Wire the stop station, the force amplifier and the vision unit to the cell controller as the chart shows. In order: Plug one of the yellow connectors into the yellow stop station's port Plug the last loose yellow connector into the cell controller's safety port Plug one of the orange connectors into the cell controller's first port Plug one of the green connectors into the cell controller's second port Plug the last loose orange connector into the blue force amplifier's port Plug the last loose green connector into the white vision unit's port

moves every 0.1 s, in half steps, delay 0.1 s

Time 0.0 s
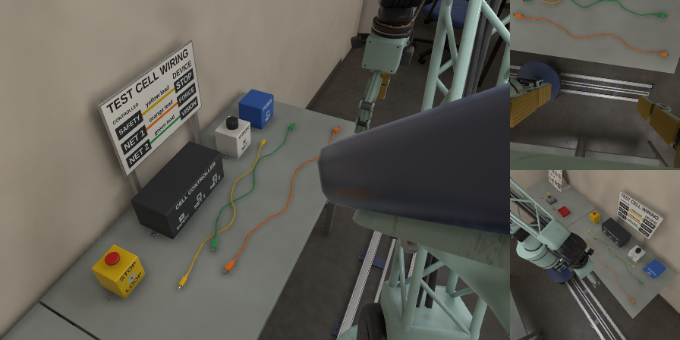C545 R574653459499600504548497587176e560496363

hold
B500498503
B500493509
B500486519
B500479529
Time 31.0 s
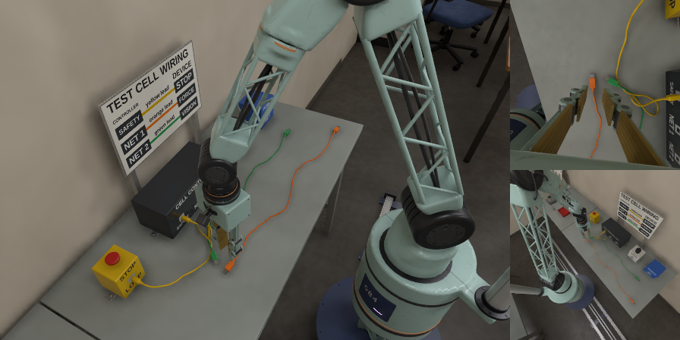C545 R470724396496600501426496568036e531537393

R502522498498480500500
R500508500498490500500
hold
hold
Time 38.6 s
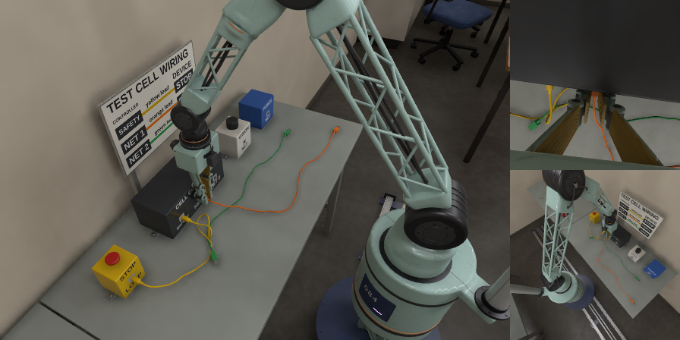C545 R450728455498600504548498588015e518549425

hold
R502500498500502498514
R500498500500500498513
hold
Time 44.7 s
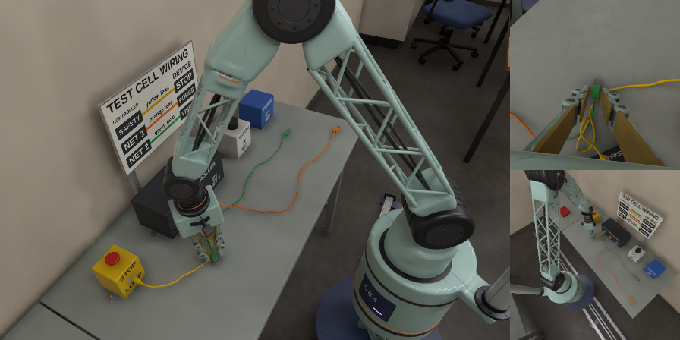C545 R457738399509600500407508465028e510550396

R498500500
hold
hold
hold
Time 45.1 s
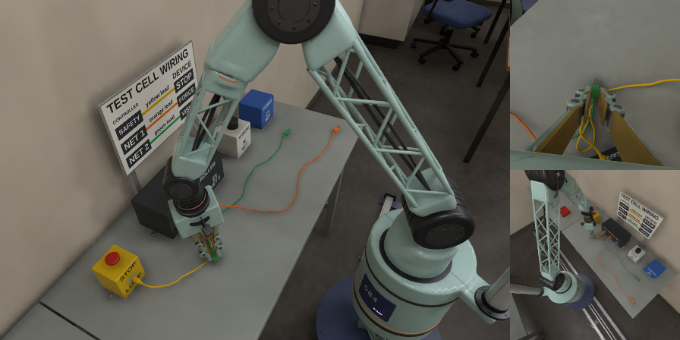C545 R457738399509600500407508465016e510550396

hold
R502502500500500502500
R504504501497500505500
R506506501495500511500
R508508502495500513500
R508508502495500511500
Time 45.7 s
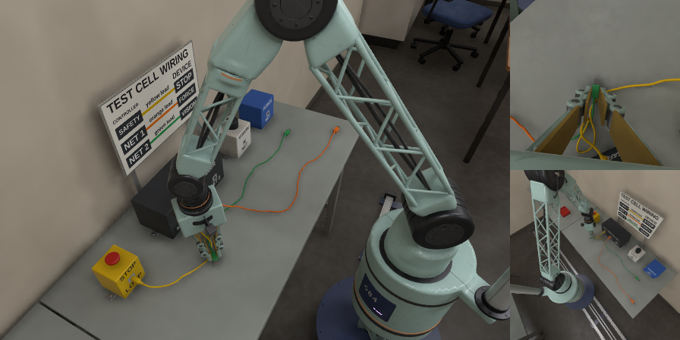C545 R458738399504600499406504465016e511549397

R505508503496500507500
hold
hold
hold
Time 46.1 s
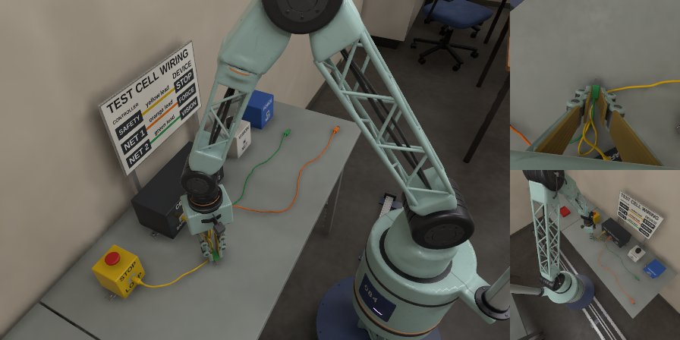C545 R459739400498600496406496465016e513547399

hold
R500502500500500498492
R500502500500500498492
R500502500500500500492
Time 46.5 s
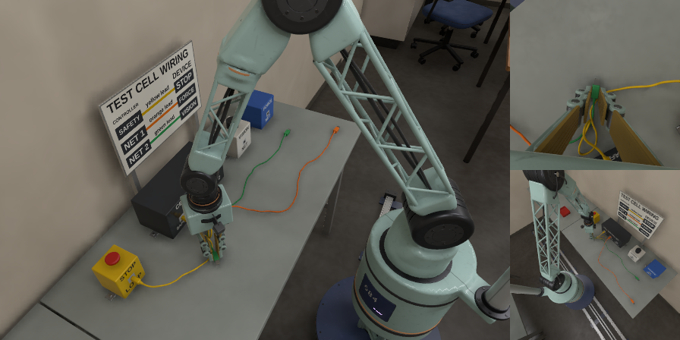C545 R458739400498600496406497465016e513548399

hold
hold
hold
R502482502
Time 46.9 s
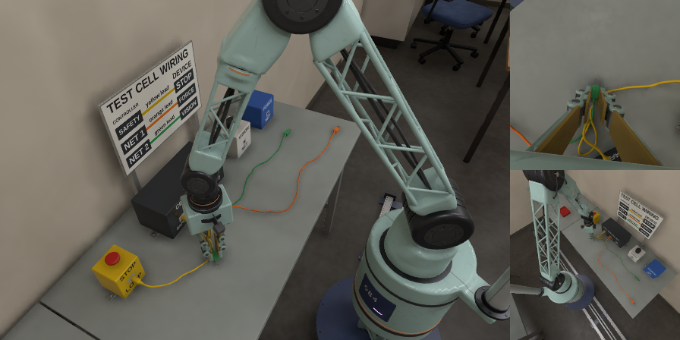C545 R458739400498600496406497465015e513547399

R502462502500502498500
R504450501500512498500
R502450500500522498500
R504446501500530500500
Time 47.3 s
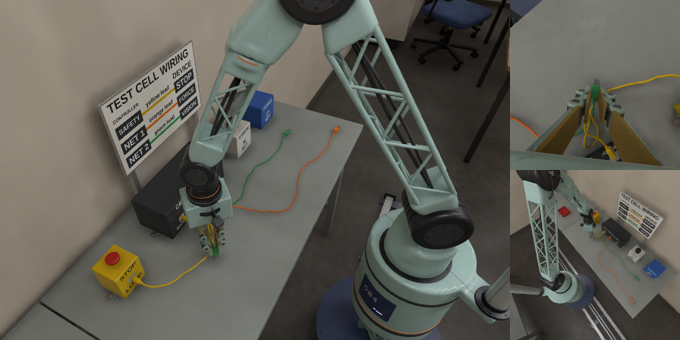C545 R459731400498600496404497471015e519544398

R504446501500536500500
R503448505500538498500
R504448509500538498500
R509448516500538498500
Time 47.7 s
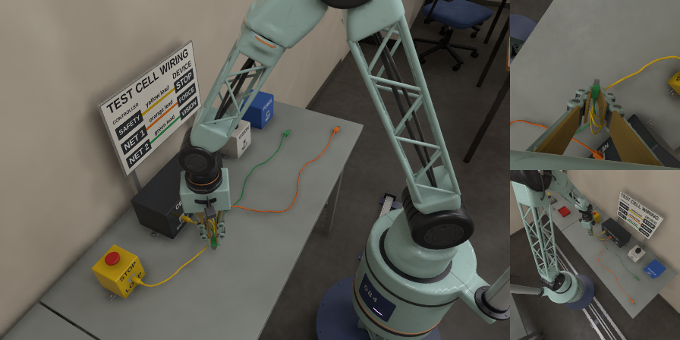C545 R459719402497600497400497497015e529538398

R512450521500538498500
R512456527500538498500
R513462534500538498500
R513470542500536498500
